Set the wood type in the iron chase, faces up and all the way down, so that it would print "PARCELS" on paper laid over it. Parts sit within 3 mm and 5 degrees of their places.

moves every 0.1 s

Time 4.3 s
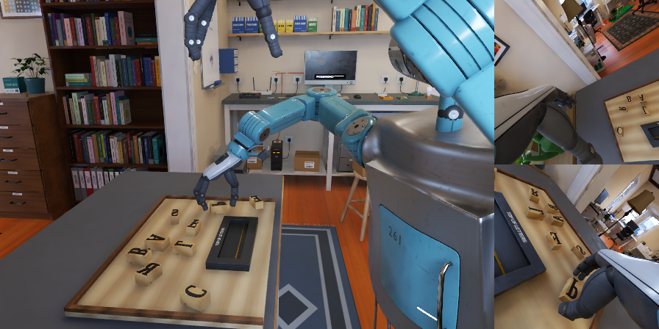C517 R483594473500600500403500478057t515511624i521583625m504583625e559537529 L499497383500600500596500528096t515512623i521394624m504394625e553494342

R501501501t500513500i500488500m500488500
Rt500501500i500499500m500499500
Rt500504500i500497500m500499500
Rt501511498i500494499m500498499
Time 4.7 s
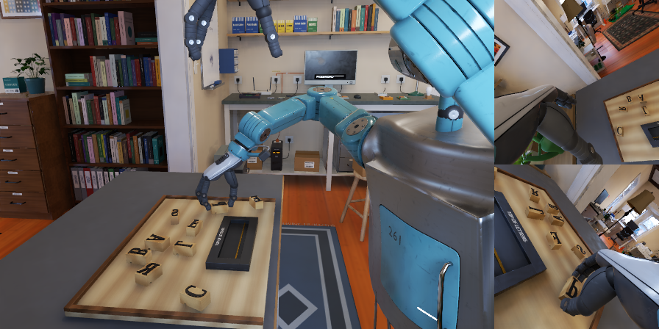C517 R484594473500600500403500478043t515518624i521576626m504577625e560536529 L499497383500600500596500528096t515512623i521394624m504394625e553494342

R500499501t501519497i500488498m500494499
R500493501
R499485500500498500500t501518496i499487497m500492498
R500478497500489500500
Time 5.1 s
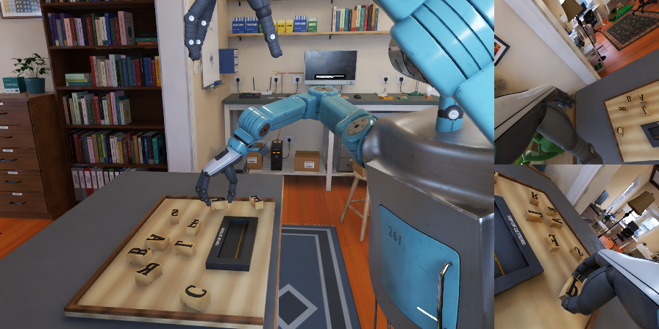C517 R484590473500600500403500475040t515520624i521575625m504575625e560536529 L499497383500600500596500528096t515512623i521394624m504394625e553494342

R503476493501478499500
R506480489501465498500m500493499e496507500
R508486486501455498500
R508491485501451499500
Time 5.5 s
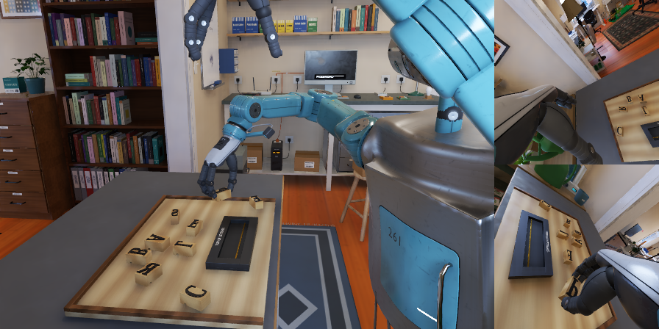C517 R486582468502600502430503429040t515520624i521574625m504575625e559538529 L499497383500600500596500528096t515512623i521394624m504394625e553495342

R509493484501450499500
R509495484501450499500
R509497484502450499500
R509499484502450499500
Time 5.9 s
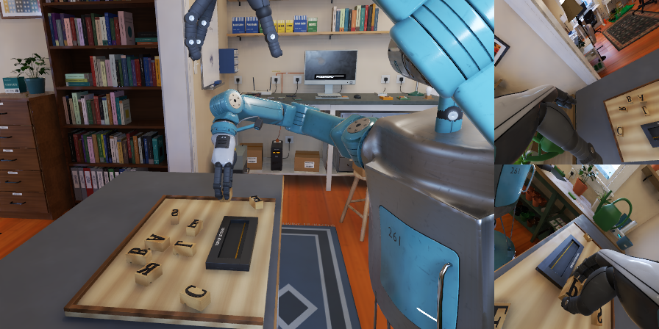C517 R490580462500600505494505400040t515520624i521574625m504575625e545547526 L499497383500600500596500528096t515512623i521394624m504394625e553495342

R509500484503450499500e454525476
R510501485503450500500
R510501484503450501500
R510503484502450501500
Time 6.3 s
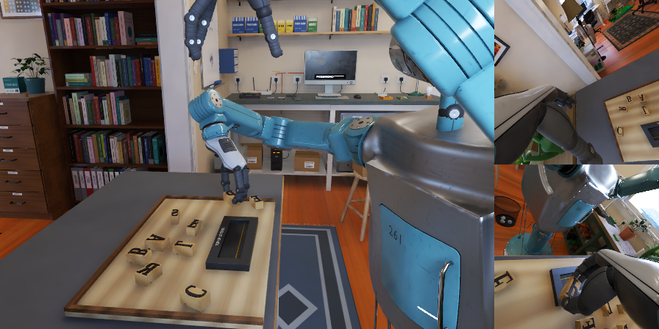C517 R494580455495600505562508422040t515520624i521574625m504575625e527557515 L500497383500600500596500528096t515512623i521394624m504394625e553494342

R509504485502451501500e468502471
R509506486502454501500e476489478
R508507488502460501500e482484483
R507511491501469501500e488488488
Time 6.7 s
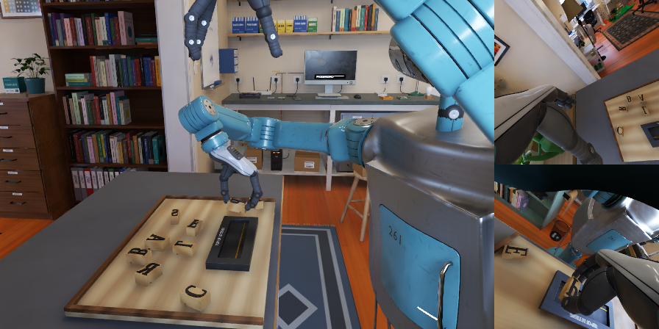C517 R497583450490599503596510474040t515520624i521574625m504575625e516554505 L500497383500600500596500528096t515512623i521394624m504394625e553494342

R504512494500479501500e493493493
R502508497500489500500
hold
hold
hold
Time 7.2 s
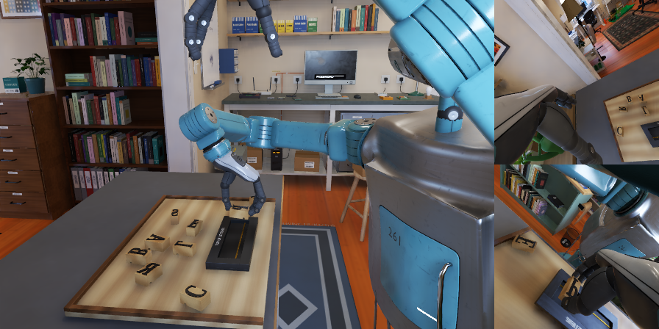C517 R498585448490599502599510488040t515520624i521574625m504575625e514553503 L500497383500600500596500528096t515512623i521394624m504394625e553495342

R499504501498500501500
R498508501497499501500e504499505
R499511502e504497505
R500510502499499500500e503498504
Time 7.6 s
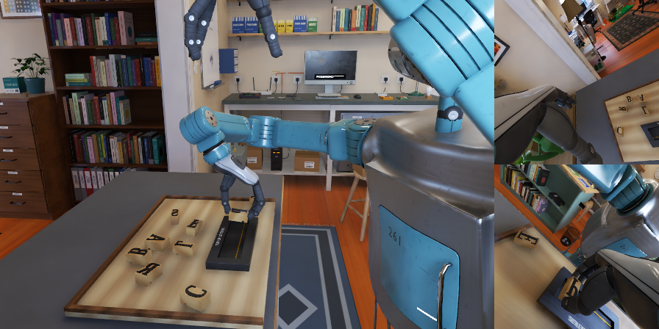C517 R498588449489599499599511489040t515520624i521574625m504575625e515553505 L499497383500600500596500528096t515512623i521394624m504394625e553495342

R501507502e503500503
R502503502499500498500
R501502502499500495500
R499504502499500493500
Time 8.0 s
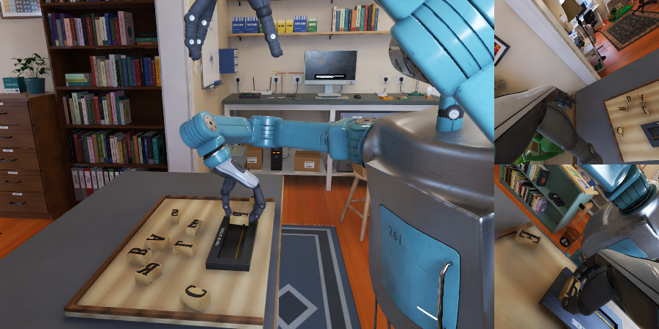C517 R498590449492600497599507489040t515519624i521574625m504574625e516553505 L500497383500600500596500528096t515512623i521394624m504394625e553494342

R498505501500500493500
R498504501500500496500
R499503500500500498500
hold
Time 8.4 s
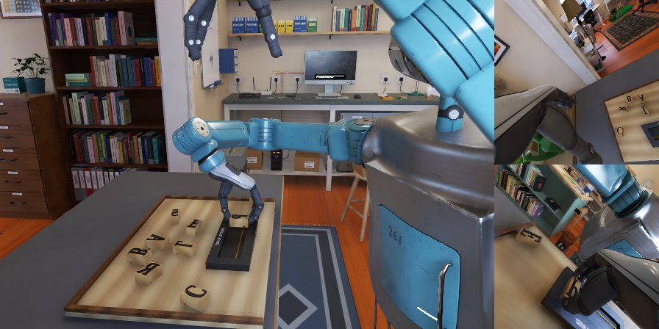C517 R498592450499600497599500489040t515519624i521574625m504574625e515554504 L500497383500600500596500528096t515512623i521394624m504394625e553494342

hold
hold
Rt500514498i500491499m500495499
R500501501t500505500i500497500m500498500
R500500501t500499500i500501500m500501500
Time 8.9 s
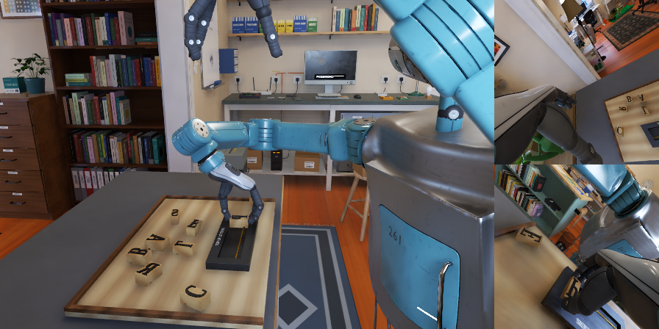C517 R498592450499600497599500489040t515519624i521574625m504574625e515554504 L499497383500600500596500528096t515512623i521394624m504394625e553494342

Rt500499500
R500499500t500499500i500502500m500502500
R500497500t500498500i500502500m500503500
R500490500t500495500i500505500m500505500
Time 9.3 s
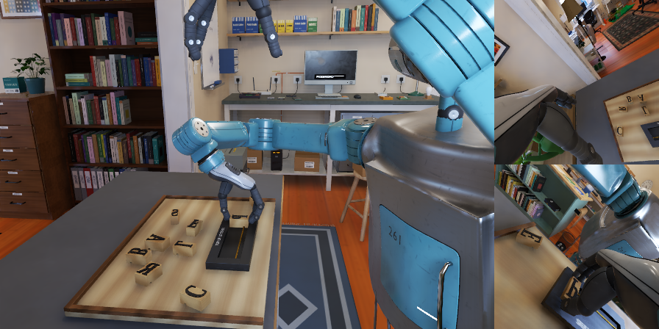C517 R498592450499600497599500489045t515517625i521577625m504577626e515554504 L499497383500600500596500528096t515512623i521394624m504394625e553494342

R498484499500504500500
R492482496500517500500t501497500
R485484492500531500500
R480488489500542500500
